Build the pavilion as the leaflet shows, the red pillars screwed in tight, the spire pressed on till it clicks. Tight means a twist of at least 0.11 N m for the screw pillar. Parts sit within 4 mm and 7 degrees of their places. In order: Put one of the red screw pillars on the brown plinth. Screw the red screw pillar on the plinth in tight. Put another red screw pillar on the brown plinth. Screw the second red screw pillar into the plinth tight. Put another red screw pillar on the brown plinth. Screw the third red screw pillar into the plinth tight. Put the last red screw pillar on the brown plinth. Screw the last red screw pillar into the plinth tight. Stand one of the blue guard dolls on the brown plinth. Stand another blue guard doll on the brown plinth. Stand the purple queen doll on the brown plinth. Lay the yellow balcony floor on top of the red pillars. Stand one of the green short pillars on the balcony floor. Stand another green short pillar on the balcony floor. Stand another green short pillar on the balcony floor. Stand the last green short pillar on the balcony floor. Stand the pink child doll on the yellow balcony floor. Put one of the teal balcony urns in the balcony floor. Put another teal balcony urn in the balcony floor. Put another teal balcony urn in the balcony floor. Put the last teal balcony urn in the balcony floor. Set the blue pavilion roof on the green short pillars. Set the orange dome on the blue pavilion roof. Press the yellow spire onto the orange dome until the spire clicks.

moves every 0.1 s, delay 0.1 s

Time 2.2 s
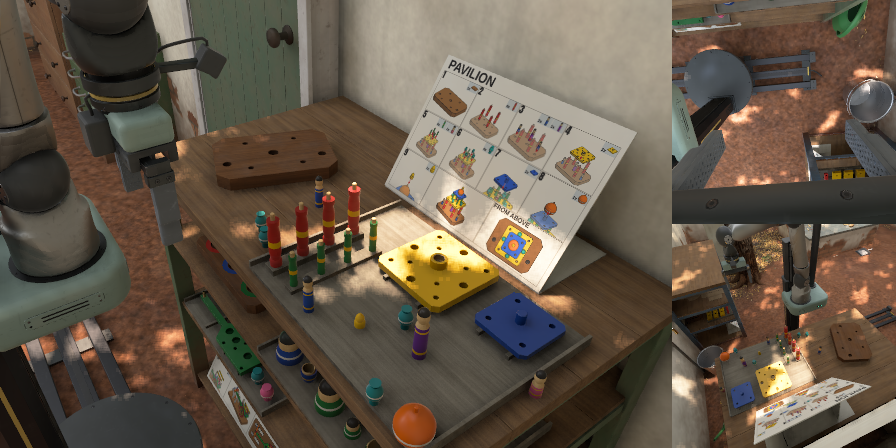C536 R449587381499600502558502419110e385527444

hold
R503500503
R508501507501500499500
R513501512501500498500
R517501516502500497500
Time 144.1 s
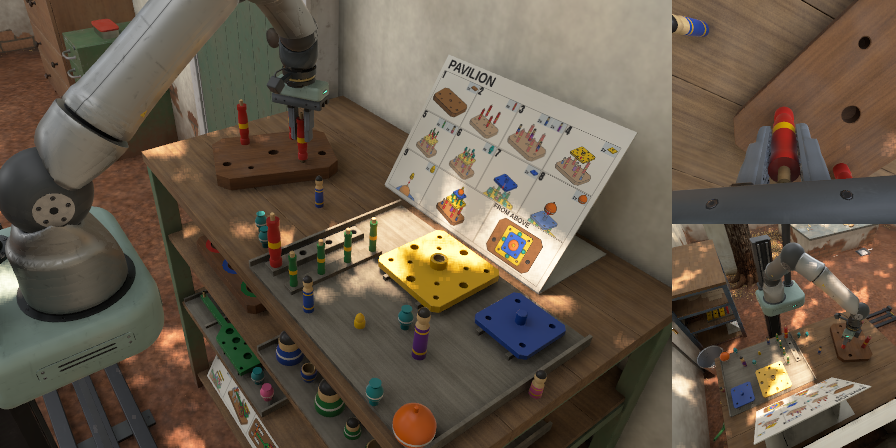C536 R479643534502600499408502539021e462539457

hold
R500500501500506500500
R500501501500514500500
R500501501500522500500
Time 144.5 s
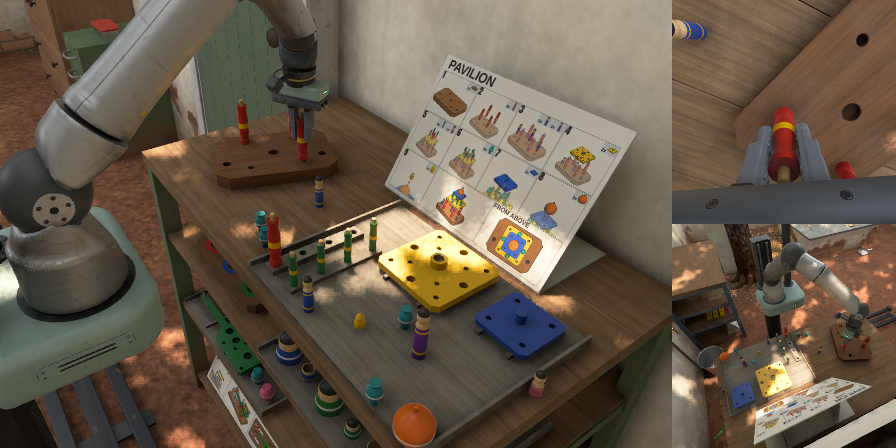C536 R479643534502600499411502545021e462539457

R500502501500528500500
R500502501500536500500
R500502501500543500500
R500502501500546500500
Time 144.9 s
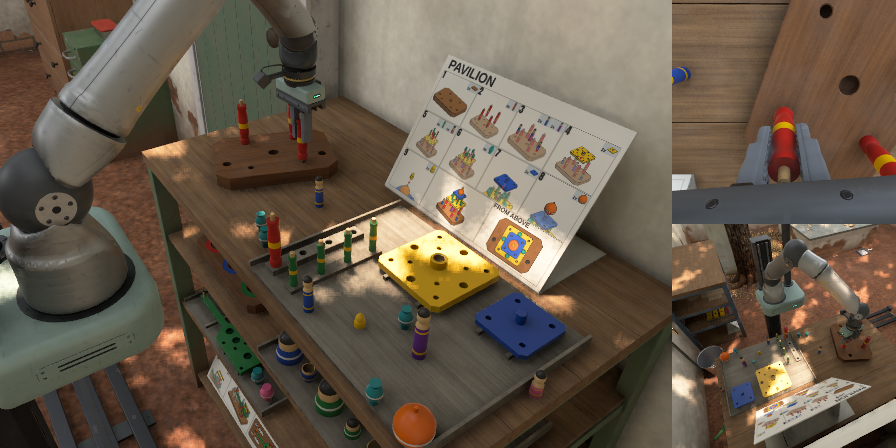C536 R479643534501600499441502581021e458538459

R501501500500546500500
R501501500500546500500
R501501500500546500500
R500501500500546500500
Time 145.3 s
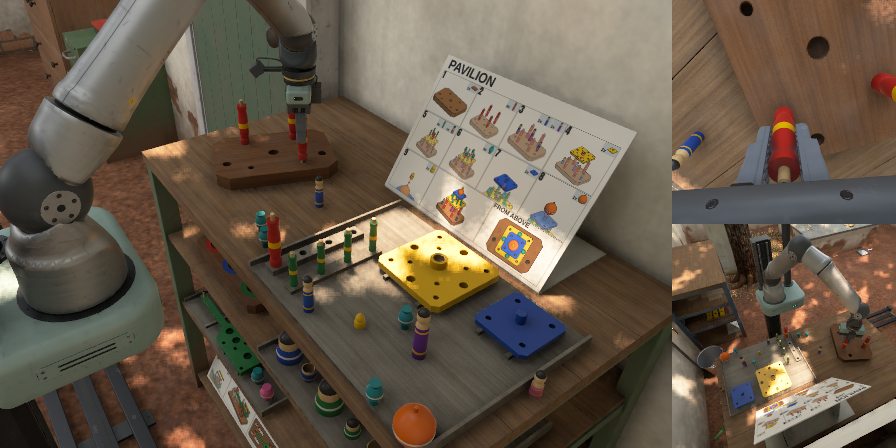C536 R479644534500600498506502600021e453536463

R500501500500546500500
R500501500500545500500
R500501499500545500500
R500501499500546500500
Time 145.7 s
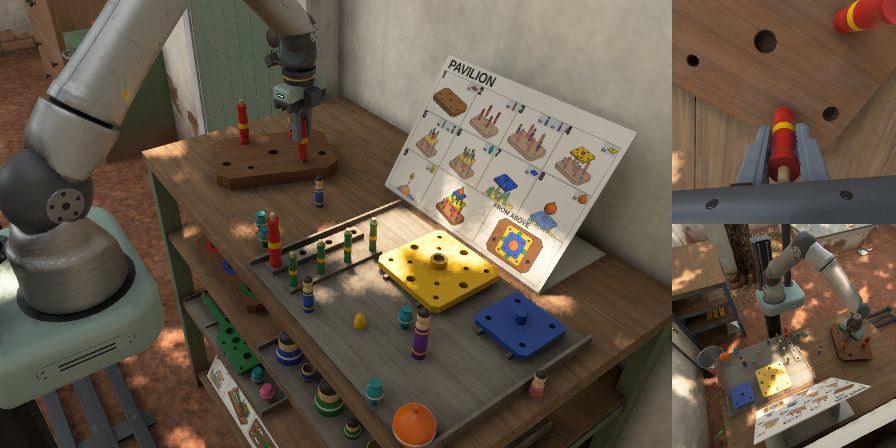C536 R479644534499600499569502573021e447534466

R500501499500546500500
R500501499500545500500
R500501498500545500500
R500501498500545500500
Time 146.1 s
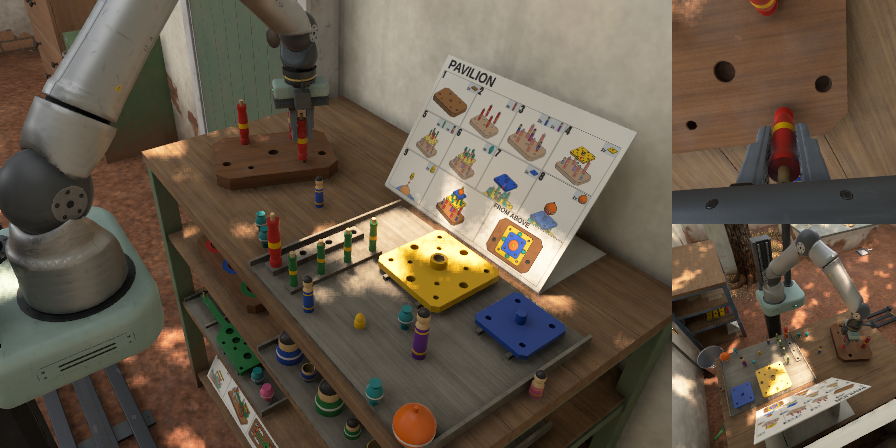C536 R479644534498600500599502512021e442534469

R499501498500545500500
R499501498500546500500
R499501499500546500500
R499501499500545500500
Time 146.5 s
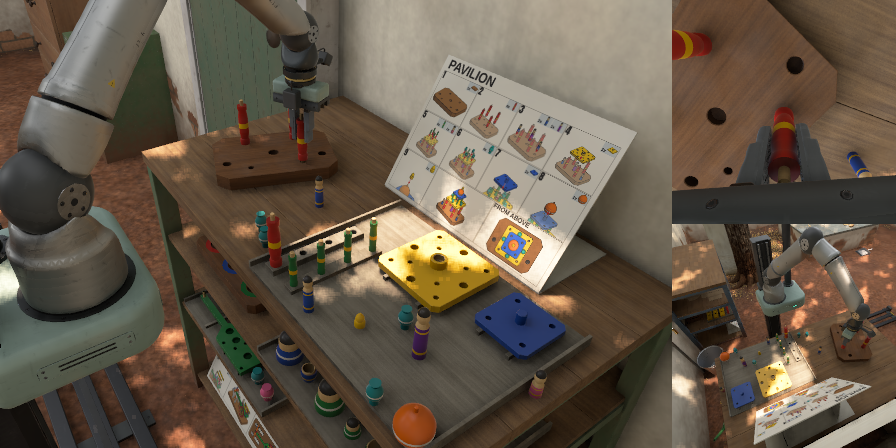C536 R479644534499600501584502445021e437534472

R499501499500545500500e485501510
R499501499500545500500
R499501500500545500500
R499501500500546500500
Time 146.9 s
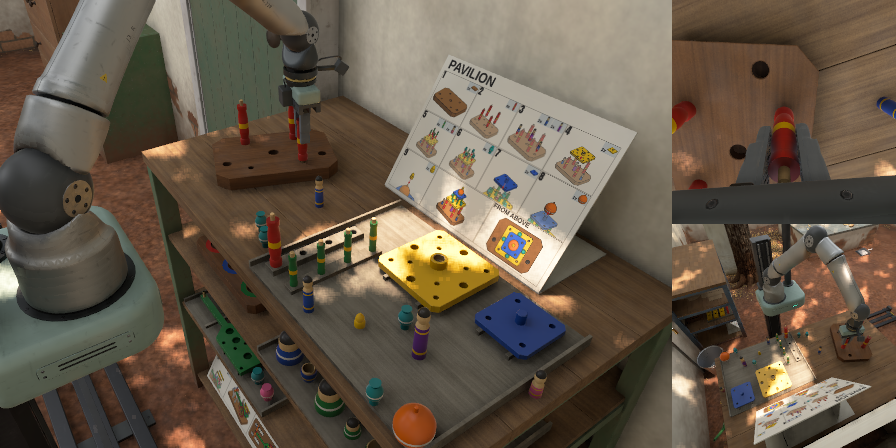C536 R479644534499600502529502404021e431535476

R499501500500546500500
R499501500500545500500
R499501500500545500500
R499501500500545500500
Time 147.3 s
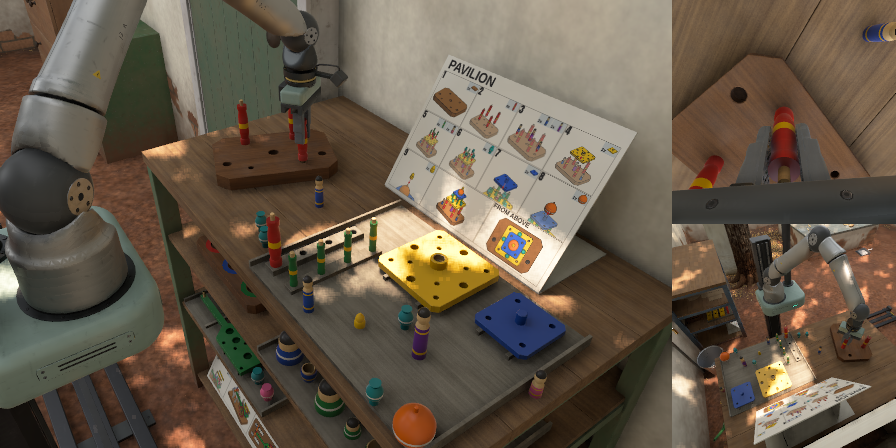C536 R479644534501600502461502408021e426536479

R499501500500545500500
R499501500500545500500
R499501501500545500500
R499501501500545500500
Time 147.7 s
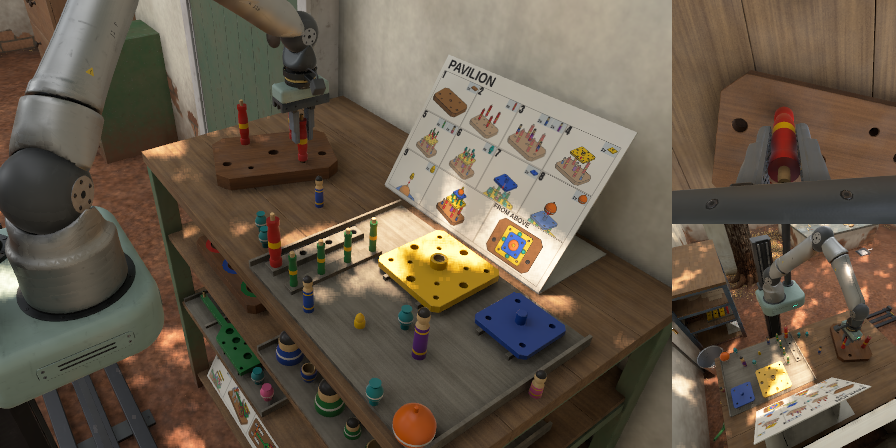C536 R479644534501600501411502454021e421538483

R499501501500546500500
R499501501500546500500e485511511
R500501501500544500500
R500501501500539500500
